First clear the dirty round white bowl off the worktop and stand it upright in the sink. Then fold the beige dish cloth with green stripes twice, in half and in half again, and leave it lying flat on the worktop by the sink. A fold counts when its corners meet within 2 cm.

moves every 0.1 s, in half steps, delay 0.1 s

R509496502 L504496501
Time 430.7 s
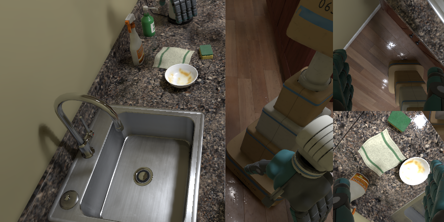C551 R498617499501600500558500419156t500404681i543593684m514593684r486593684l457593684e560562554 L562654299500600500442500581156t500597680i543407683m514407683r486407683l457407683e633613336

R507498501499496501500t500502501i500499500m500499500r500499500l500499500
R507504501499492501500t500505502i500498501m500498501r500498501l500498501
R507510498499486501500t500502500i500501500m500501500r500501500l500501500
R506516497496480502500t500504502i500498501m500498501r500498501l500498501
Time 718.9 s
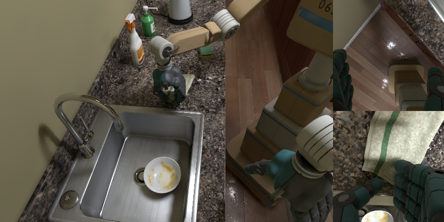C551 R490686425508600500600492496022t500475680i543522683m514522683r486522683l457522683e553628473 L563654299500600500442500581156t500597680i543407683m514407683r486407683l457407683e633614337

R503508503
R503506500
Rm500500501r500500501
R504496501i500500501
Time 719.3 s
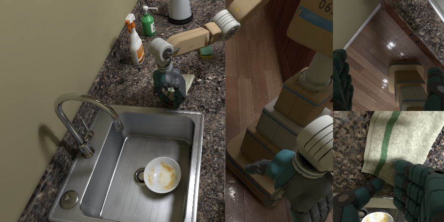C551 R490688425507600501600493496021t500475680i543522683m514522683r486522683l457522683e554628472 L563654299500600500442500581156t500597680i543407683m514407683r486407683l457407683e633614337

hold
hold
Rt500499501
hold
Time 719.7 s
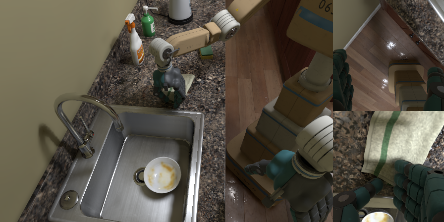C551 R490688425508600500600492496021t500475680i543522684m514522684r486522684l457522684e554628472 L563654299500600500442500581156t500597680i543407683m514407683r486407683l457407683e633614337

hold
R504496501
R504492501t500499500
R506490503500502497500
R509492502500500492500
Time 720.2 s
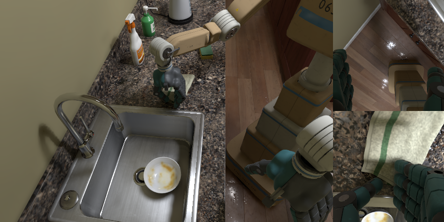C551 R490687425508600500600492496022t500475681i543522684m514522684r486522684l457522684e554628473 L563654299500600500442500581156t500597680i543407683m514407683r486407683l457407683e633614337

R509494502500500492500
hold
R504500501
R503502503
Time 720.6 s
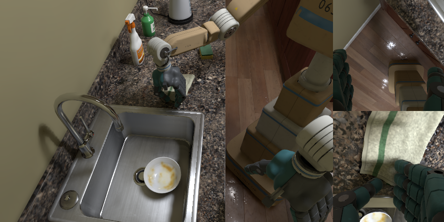C551 R491687425512599500599488496022t500474681i543522684m514522684r486522684l457522684e552626472 L563654299500600500442500581156t500597680i543407683m514407683r486407683l457407683e633614337

R504506501
R506508503
R504496501
hold
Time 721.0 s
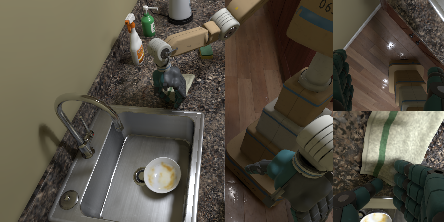C551 R490688425511599500599489496021t500475680i543522684m514522684r486522684l457522684e552626472 L563654299500600500442500581156t500597680i543407683m514407683r486407683l457407683e633614337

hold
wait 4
R504498501
R504500501499500499500
hold
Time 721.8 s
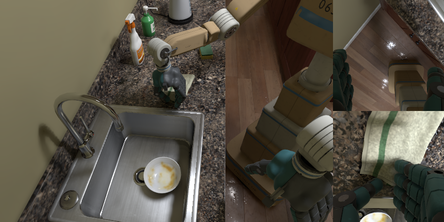C551 R491688425512599500599488496022t500475680i543522684m514522684r486522684l457522684e552626472 L563654299500600500442500581156t500597680i543407683m514407683r486407683l457407683e633614337

R506500503t500499501
R506502503
Rt500498501i500501500m500501500r500501500l500501500
Rt500497501i500502500m500502500r500502500l500502500
R507502501500500500500t500498501i500501500m500501500r500501500l500501500
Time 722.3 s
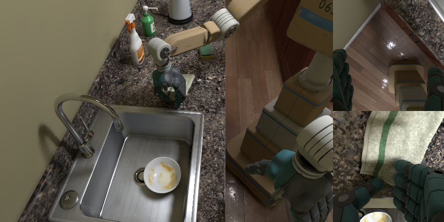C551 R491688425512599500599488496022t500475680i543522684m514522684r486522684l457522684e552626472 L563654299500600500442500581156t500597680i543407683m514407683r486407683l457407683e633614337

R510502501t500495501i500503500m500503500r500503500l500503500
R510502501500500500500t500496501i500501500m500501500r500501500l500501500
R510502501t500492501i500504500m500504500r500504500l500504500
R510502501500500500500t500495500i500501500m500501500r500501500l500501500
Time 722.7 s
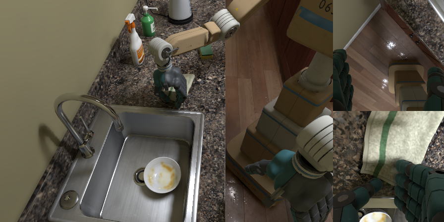C551 R491688425511599500599489496027t500472681i543525684m514525684r486525684l457525684e553628473 L563654299500600500442500581156t500597680i543407683m514407683r486407683l457407683e633614337

R510502501t500491500i500504500m500504500r500504500l500504500
R509502502t500494500i500501500m500501500r500501500l500501500
R509500502t500491500i500504500m500504500r500504500l500504500
R507500501500500500500i500502500m500502500r500502500l500502500
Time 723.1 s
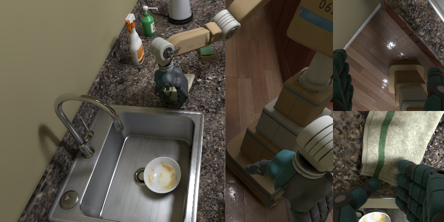C551 R492688425511599500599489496034t500468680i543527684m514527684r486527684l457527684e554629473 L563654299500600500442500581156t500597680i543407683m514407683r486407683l457407683e633614337

R507502501t500490501i500504500m500504500r500504500l500504500
R507502501i500503500m500503500r500503500l500503500
R507502501
hold
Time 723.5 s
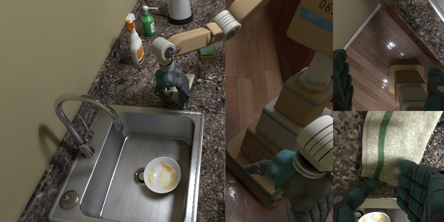C551 R493688425510599500599490496042t500463680i543531684m514531684r486531684l457531684e555629474 L563654299500600500442500581156t500597680i543407683m514407683r486407683l457407683e633614337

hold
Rt500496501
Rt500494501
Rt500501500i500498500m500498500r500498500l500498500
Rt500504499
Ri500498499m500498499r500498499l500498499
R504500501t500503500
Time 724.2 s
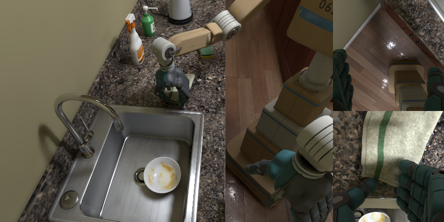C551 R493688425510600500599490496040t500464679i543530684m514530684r486530684l457530684e555629474 L563654299500600500442500581156t500597680i543407683m514407683r486407683l457407683e633614337

Ri500499500m500499500r500499500l500499500
Rt500500501
R506500503500500500500
R506502503
R504502501501500501500
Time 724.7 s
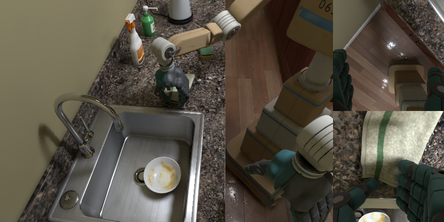C551 R493688425510600500599490496038t500466680i543529683m514529683r486529683l457529683e555630474 L563654299500600500442500581156t500597680i543407683m514407683r486407683l457407683e633614337

R504502501
R507502501499502501500t500499501
R507502501499502501500i500501500m500501500r500501500l500501500
R510500501500502500500t500496501i500506500m500506500r500506500l500506500
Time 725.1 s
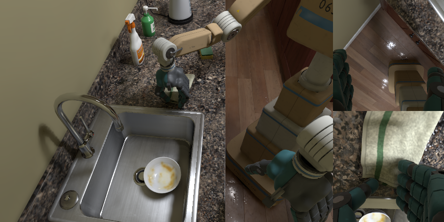C551 R493688425508600500600492495037t500466680i543529683m514529683r486529683l457529683e556630474 L563654299500600500442500581156t500597680i543407683m514407683r486407683l457407683e633614337

R510500501500502500500t500500501i500503500m500503500r500503500l500503500
R510502501500502500500t500494500i500507500m500507500r500508500l500507500
R510502501500504500500t500498500i500502500m500502500r500504500l500501500
R510500501t500492500i500507500m500507500r500509500l500506500
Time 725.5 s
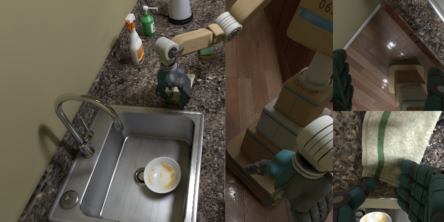C551 R494688425507600500600493494045t500463680i543534683m514534683r486534683l457534683e557632475 L563654299500600500442500581156t500597680i543407683m514407683r486407683l457407683e633614337

R508500500t500496500i500503500m500503500r500505500l500501500
R508500500501502499500t500491500i500507500m500507500r500509500l500505500
R508500500500504500500t500493500i500504500m500504500r500506500l500501500
R508500500500504500500t500490500i500506500m500507500r500508500l500504500
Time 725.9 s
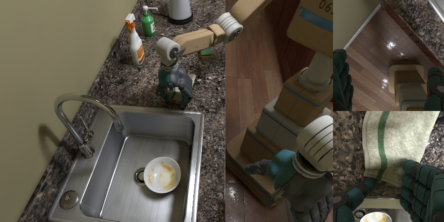C551 R495688425507600500599493492053t500460680i543538683m514538683r486538683l457538683e557632475 L563654299500600500442500581156t500597680i543407683m514407683r486407683l457407683e633614337

R507500501i500501500r500502500l500501500
R507500501500502500500t500490500i500504500m500507500r500503500l500503500
R507500501500504500500m500506500l500501500
Rm500506500r500501500
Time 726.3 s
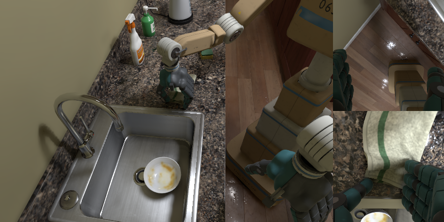C551 R496688425506600500599494490064t500453680i543542683m514542683r486542683l457542683e558633475 L563654299500600500442500581156t500597680i543407683m514407683r486407683l457407683e633614337

R504502501t500494501
Rt500502500i500499500m500499500r500499500
Rt500507500i500497500m500498500r500497500l500497500
Rt500511500i500496500m500496500r500496500l500496500
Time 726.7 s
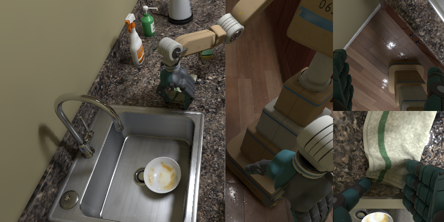C551 R497688425506600500599494489069t500450680i543544683m514544683r486544683l457544683e559634475 L563654299500600500442500581156t500597680i543407683m514407683r486407683l457407683e633614337

hold
Ri500497500m500497500r500497500l500497500
Ri500497500m500497500r500497500l500497500
Rt500502500i500497500m500497500r500497500l500497500
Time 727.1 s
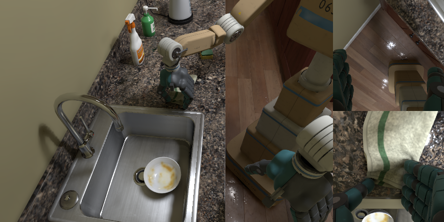C551 R496688425505600500599495489057t500458680i543541683m514541683r486541683l457541683e559634475 L563654299500600500442500581156t500597680i543407683m514407683r486407683l457407683e633614337

hold
R504496501i500498500m500498500r500498500l500498500
R504492501
R503484500t500500501
R503474500
